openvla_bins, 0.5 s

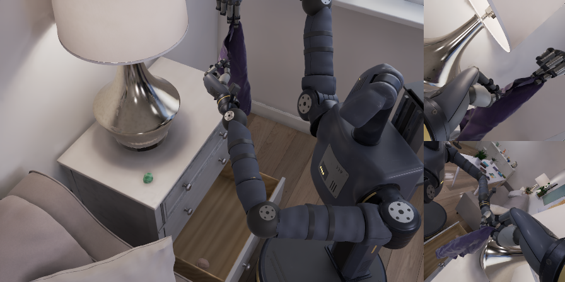R 63 -365 1366, -8 72 69, -17 67 -72, 0, tips 19 50 120, 28 57 126, 5 40 120, -10 42 56, -22 42 51. L 39 -245 1408, 36 -74 57, 93 31 -18, 0, tips 14 -39 125, 24 -48 125, 6 -49 126, -10 -43 56, -22 -41 51. Camera 2007, 1 -66 -75

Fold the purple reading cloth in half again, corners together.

137 149 114 129 133 119 0 128 128 128 128 128 128 128 128 128 128 128 128 128 128 128 130 135 133 134 135 132 0 128 128 128 128 128 128 128 128 128 128 128 128 128 128 128
